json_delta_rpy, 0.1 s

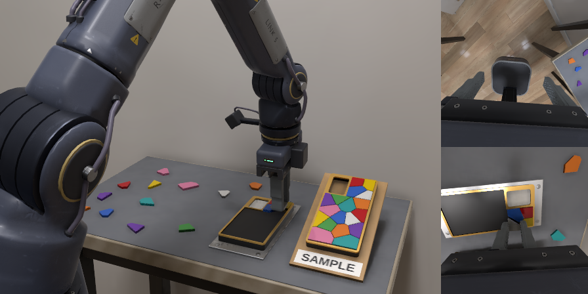R 258 -599 40, 8 -9 -99, 69 -72 12, 21. L 446 -8 251, 0 0 -100, 0 -100 0, 110. Base. Camera -485 -191 437, 88 -35 -33, -37 -93 0

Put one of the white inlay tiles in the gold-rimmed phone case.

{"right": {"grip": 0.13}}
